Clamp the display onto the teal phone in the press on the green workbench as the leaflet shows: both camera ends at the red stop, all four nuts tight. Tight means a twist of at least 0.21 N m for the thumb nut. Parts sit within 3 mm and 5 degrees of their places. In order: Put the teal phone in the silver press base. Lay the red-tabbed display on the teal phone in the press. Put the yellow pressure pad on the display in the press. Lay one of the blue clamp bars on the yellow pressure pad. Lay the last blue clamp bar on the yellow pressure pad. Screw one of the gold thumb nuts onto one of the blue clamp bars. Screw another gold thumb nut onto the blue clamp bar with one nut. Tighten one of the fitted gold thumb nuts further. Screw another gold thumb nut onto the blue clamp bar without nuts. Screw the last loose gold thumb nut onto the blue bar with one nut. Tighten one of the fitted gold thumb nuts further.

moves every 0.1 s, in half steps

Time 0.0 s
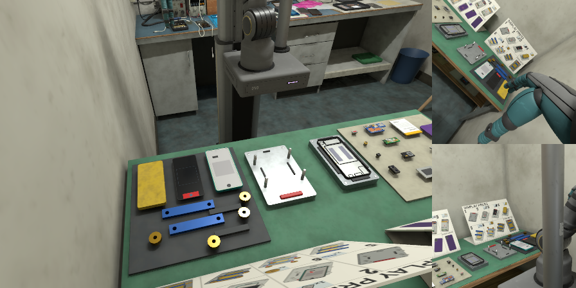C541 R464556454500600500522500403081t513490603i518589604m503589605e518519525

R500500497
R512502490500504500500
R529508478500510500500
R556516461500520500500
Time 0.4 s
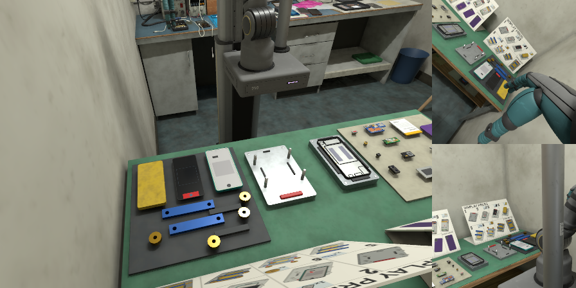C541 R466557452500600500519500402081t513490603i518589604m503589605e519518525

R581524444500530500500
R599532435500538500500
R610536428500544500500
R613538426500546500500
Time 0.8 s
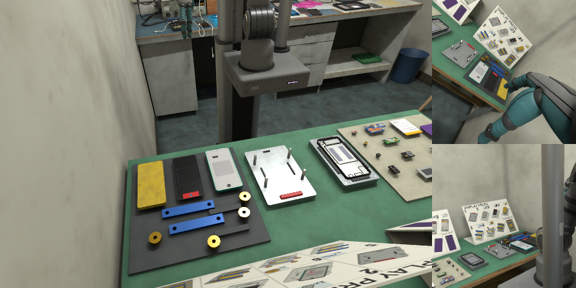C541 R482562442500600500499500400081t513490603i518589604m503589605e530516527

R614538425500546500500
R611540427500546500500
R608540427499548498500
R605540429499548498500
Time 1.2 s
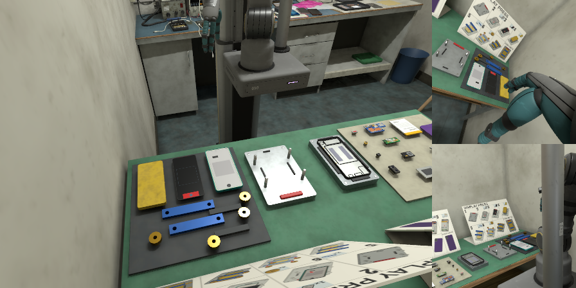C541 R497567432500600501476501403081t513490603i518589604m503589605e540515526

R602542432499548498500
R598542436499548498500
R593542437499548498500
R590540440497548500500
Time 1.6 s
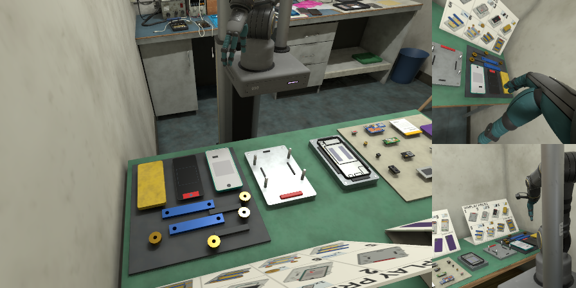C541 R515574421500600501448501415081t513490603i518589604m503589605e548513519

R587540442497548500500
R584540445499548498500
R578540447499548498500
R575540450499548498500
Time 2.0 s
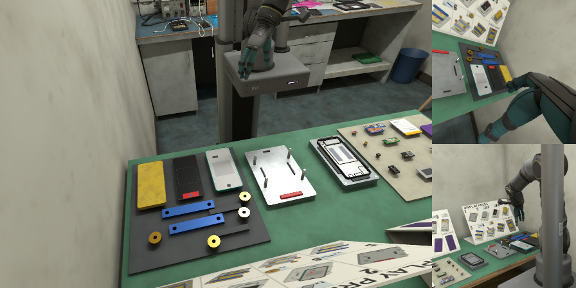C541 R526580414500600501429500429081t513490603i518589604m503589605e551511509

R571540451499548498500
R566538455499548498500
R562538456497548500500
R557536459497548500500
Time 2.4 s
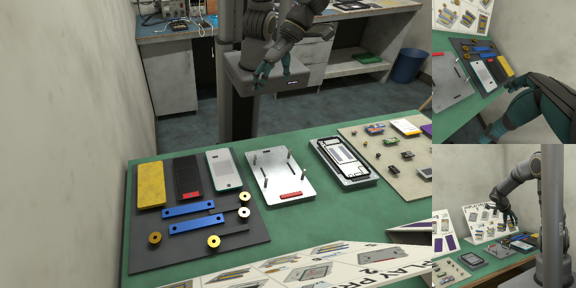C541 R539587406500600501412501453081t513490603i518589604m503589605e543510492

R554536462497548500500
R545532467497542500500
R535528476498534501500
R521520485498524501500
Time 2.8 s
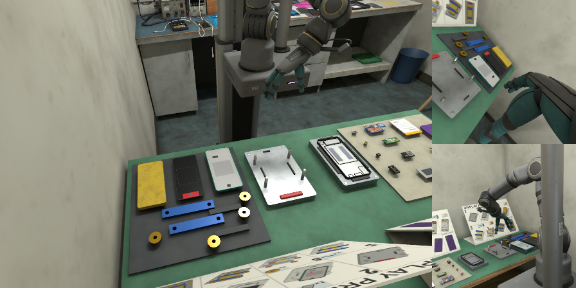C541 R545592401500600500404500472081t513490603i518589604m503589605e533514474

hold
hold
hold
hold
hold
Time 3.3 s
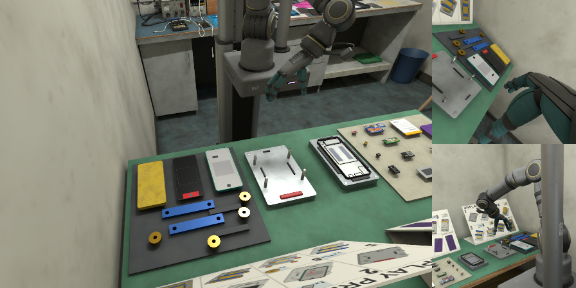C541 R547593400500600500402500478081t513490603i518589604m503589605e533516470

B501496500
B505486500
R497500497 B510473500
B514461500
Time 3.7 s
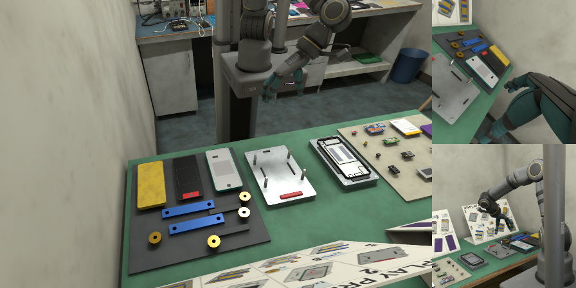C541 R542593397500600500403499478081t513490603i518589604m503589605e527516467

B517452499
B519446499
B520443500
B519443500
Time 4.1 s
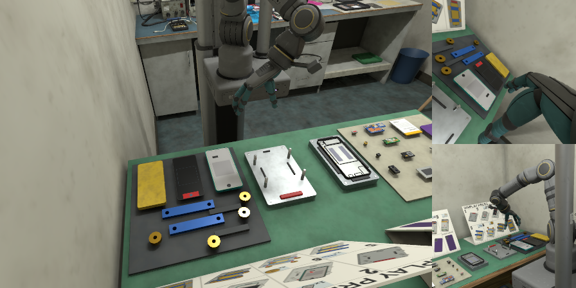C541 R521593384500600500402500478081t513490603i518589604m503589605e507516454

B518448500
B516455500
B512466500
B507479499
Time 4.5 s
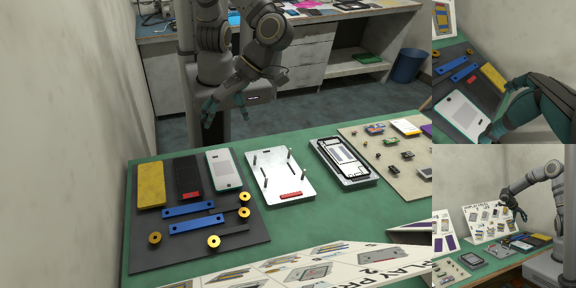C541 R503593373500600500402500478081t513490603i518589604m503589605e490516443

B503491499
hold
hold
hold
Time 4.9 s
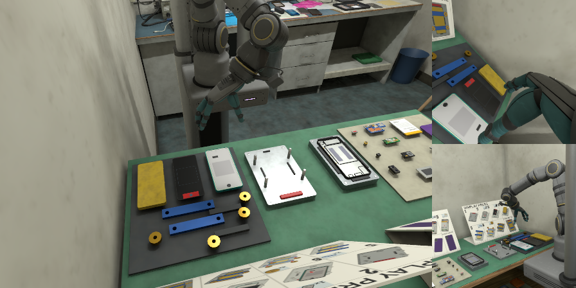C541 R501593372500600500402500478081t513490603i518589604m503589605e487516441

hold
hold
R500508500e500510500
R500524500e500524500
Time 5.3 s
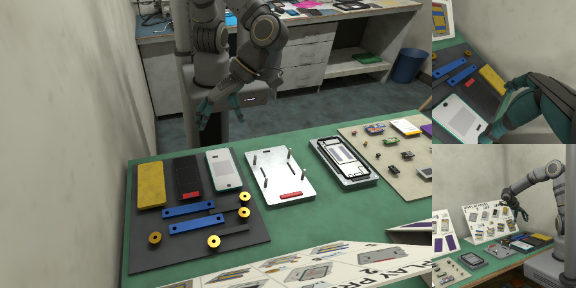C541 R501594372500600500402500478081t513490603i518589604m503589605e487516441

R499542498e500540500
R499558498e500552497
R499566498e499558496
R500564500e499558496
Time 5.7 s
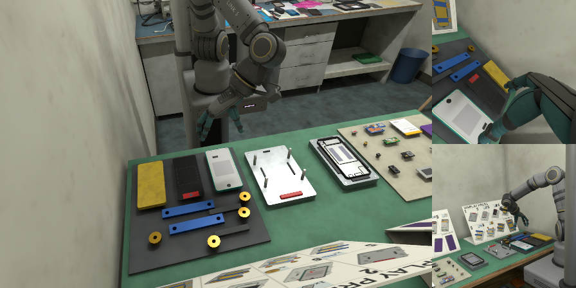C541 R501603372500600500402500478081t513490603i518589604m503589605e487524441

R500558500e499556498
R500554500e500554500
R499554498e500554500
R499554498e500554500
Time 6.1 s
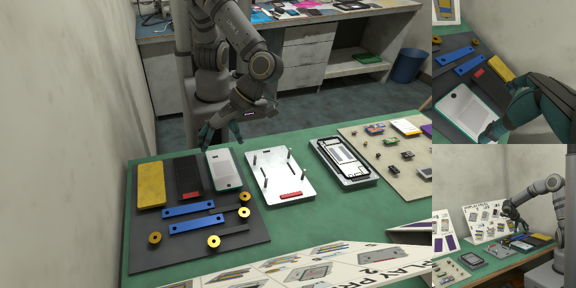C541 R501611372500600500402500478081t513490603i518589604m503589605e487532441

R499554498e500554500
R500552500e500554500
R500544500e501552504
R500530500e501542507
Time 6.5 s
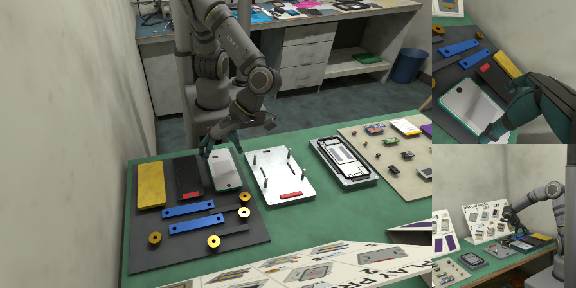C541 R501620372500600500402500478081t513490603i518589604m503589605e487541441

hold
hold
hold
hold
R498510501
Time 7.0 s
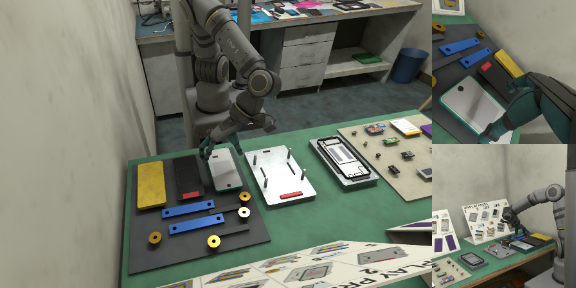C541 R501621372500600500402500478081t513490603i518589604m503589605e487544442

R500518503500500503500
hold
R500510500
hold
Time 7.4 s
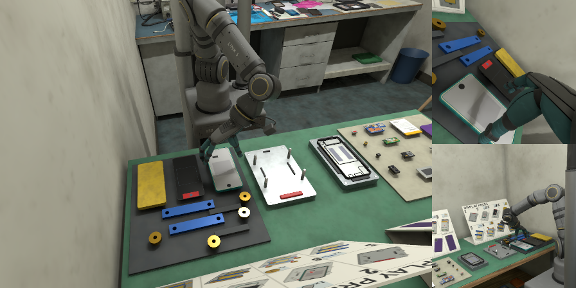C541 R501623372499600500402499478081t513490603i518589604m503589605e488545441

hold
hold
R500514500
R500528500
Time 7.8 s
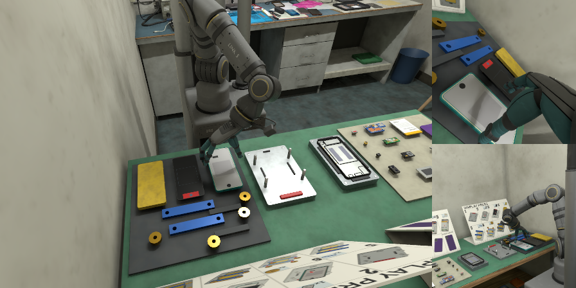C541 R501624372499600500402498478081t513490603i518589604m503589605e487545440

R500538500
R500538500
R500534500
R500530500
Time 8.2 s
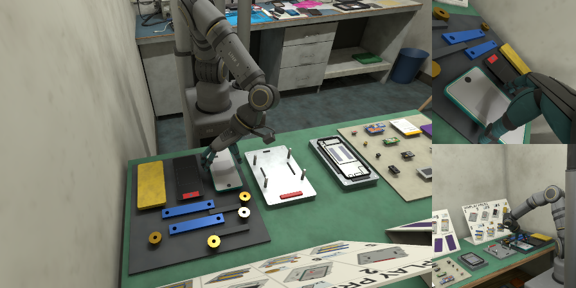C541 R501630372499600500402498478081t513490603i518589604m503589605e487546437

R500520500
hold
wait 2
Rt500502501i500498501m500497500
Rt500505501i500495501m500495500
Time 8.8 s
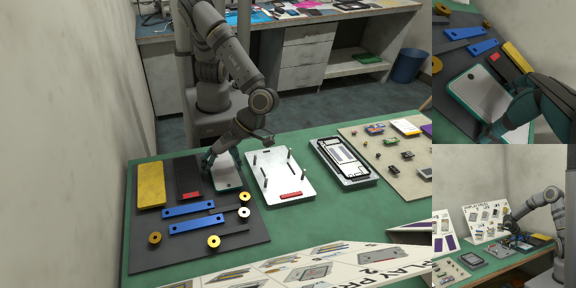C541 R501632372498600500402498478081t513490603i518589604m503589605e487547436

R499500498m500495500
Rt500506500i500495500m500495500
Rt500506500i500495500m500495500
Rt500505500i500495500m500495500
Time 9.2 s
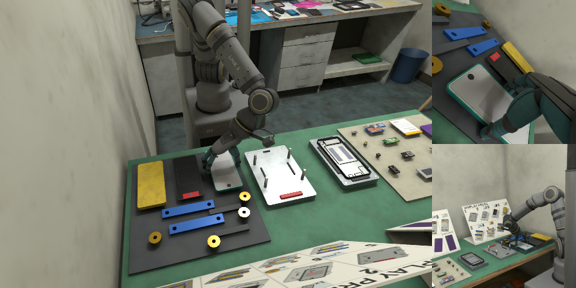C541 R501632372498600500402498478072t513497604i518582605m504582605e487547436

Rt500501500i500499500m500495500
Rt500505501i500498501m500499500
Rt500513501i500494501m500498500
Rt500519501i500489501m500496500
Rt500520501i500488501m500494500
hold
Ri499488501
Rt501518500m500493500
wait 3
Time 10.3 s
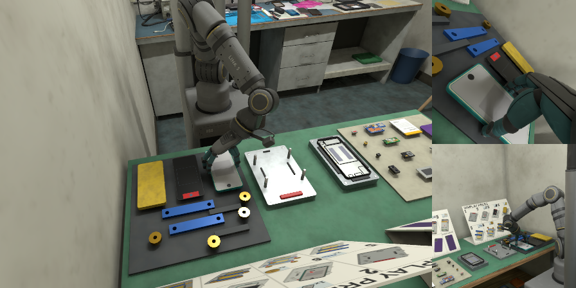C541 R501632372499600500402499478069t513499605i517580605m503581605e487547436

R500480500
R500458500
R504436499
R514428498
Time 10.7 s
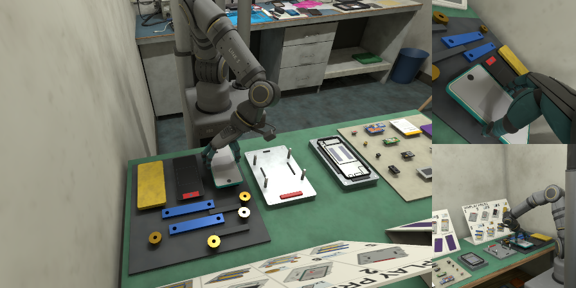C541 R502627372499600500402498478069t513499605i517580605m503581605e488546439

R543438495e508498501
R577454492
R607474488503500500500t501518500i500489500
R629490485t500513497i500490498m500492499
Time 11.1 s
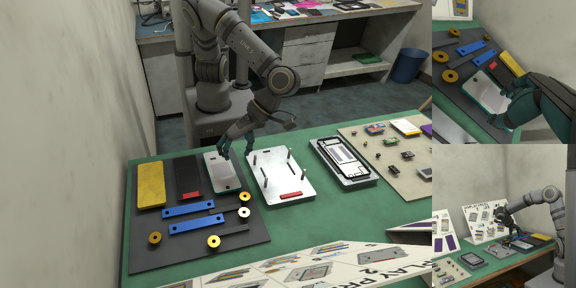C541 R514619371499600500402499478042t514517605i517568606m504575605e490546437

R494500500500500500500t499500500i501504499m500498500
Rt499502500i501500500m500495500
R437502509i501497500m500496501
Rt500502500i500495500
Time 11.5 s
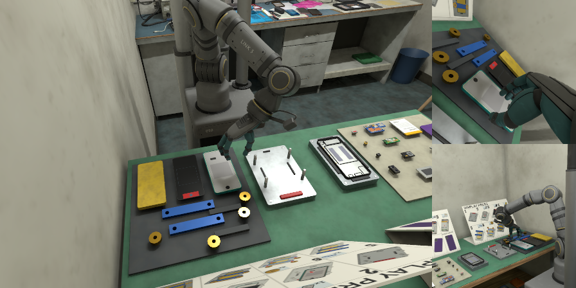C541 R511619371499600500402499478034t513520604i518565605m504568605e491546437

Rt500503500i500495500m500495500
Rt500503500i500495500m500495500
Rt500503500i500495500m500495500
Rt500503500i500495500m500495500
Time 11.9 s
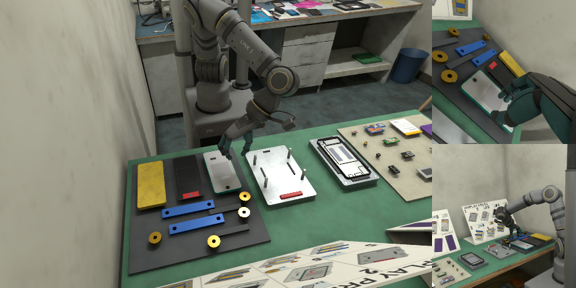C541 R511619371499600500402499478026t513523604i518560605m504563605e491546437

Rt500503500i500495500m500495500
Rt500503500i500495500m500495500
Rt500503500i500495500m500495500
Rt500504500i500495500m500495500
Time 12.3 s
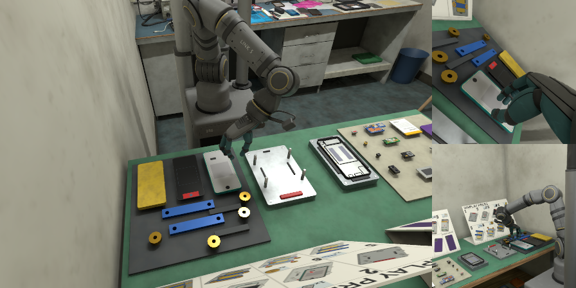C541 R511619371499600500402499478016t513526604i518554605m504557605e491546437

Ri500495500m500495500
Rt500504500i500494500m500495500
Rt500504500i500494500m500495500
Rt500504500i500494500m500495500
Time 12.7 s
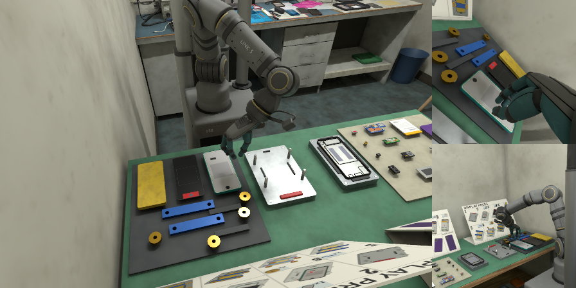C541 R511619371499600500402499478006t513531605i518547606m504551606e491546437

Rt500504500i500494500m500494500
Rt500504500i500495500m500494500
R492498499t499493500i500509500m500505500
R477498498500498500500t499487500i500515500m500512500
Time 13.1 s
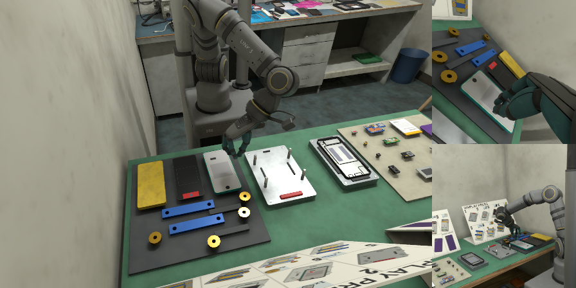C541 R511619371499600500402498478000t513533605i518544606m504546606e490546437

R458500496t500496500i500506500m500504500
R439506496500496500500t500494500i500506500m500505500e481490521
R438516498t500492500i500507500m500507500
R453524497t500486499i500514499m500514499
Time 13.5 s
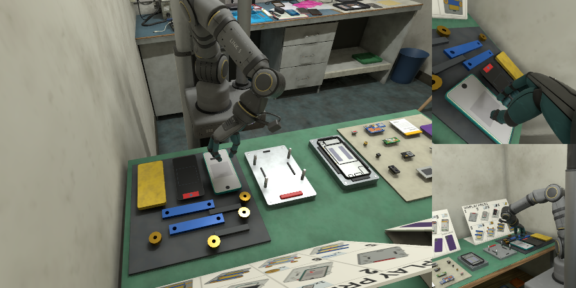C541 R502620371499600500403499476024t512521605i518557606m504558606e488545440

R473526499t500483500i500517500m500515500
R487518498t500481500i500518500m500517500
Rt500481500i500518500m500518500
Rt500481499i500517499m500519500
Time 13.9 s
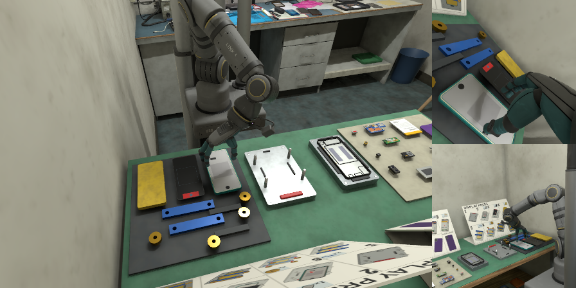C541 R500623371498600500403498476061t512503605i518577606m504576606e487545440

Ri500512498m500514499
hold
hold
R500514500m500501500
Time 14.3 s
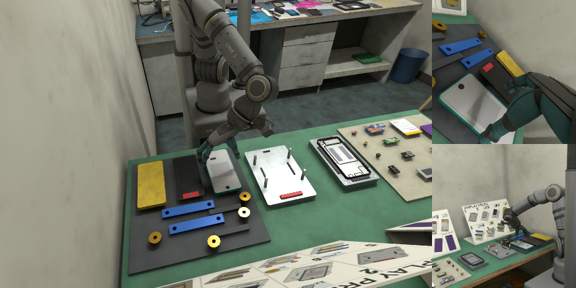C541 R500623370498600500403498476081t512490603i518589604m503590605e487545440

R503528500500498500500
R503536500
R503538500
R500534500
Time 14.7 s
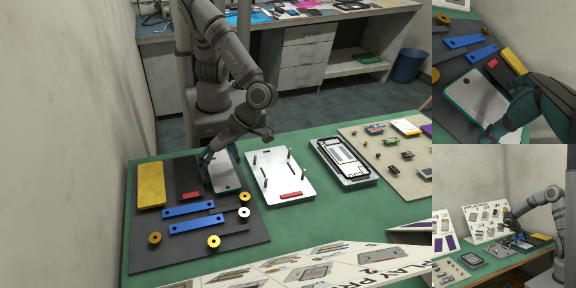C541 R500629371498600500403498475081t512490603i518589604m503590605e487546438

R500530500
R499520498
hold
hold
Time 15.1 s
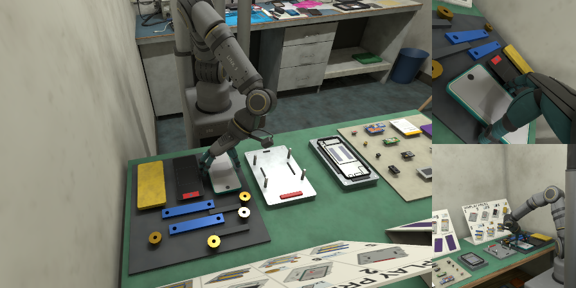C541 R500632371498600500403498475081t512490603i518589604m503590605e487547436

hold
R500500500t500507501i500494501m500497500
Rt500509501i500491501m500495500
Rt500508501m500495500
Rt500506500i500494500m500494500
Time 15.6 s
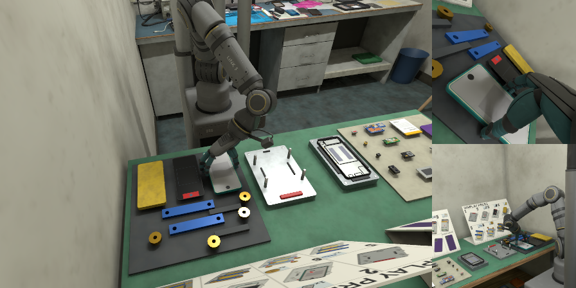C541 R500632371498600500403498475074t513497604i518581605m503586605e487547436

Rt500500501i500501500m500494500
Rm500494500
Rm500495500
Rt500506500i499495500m500499500
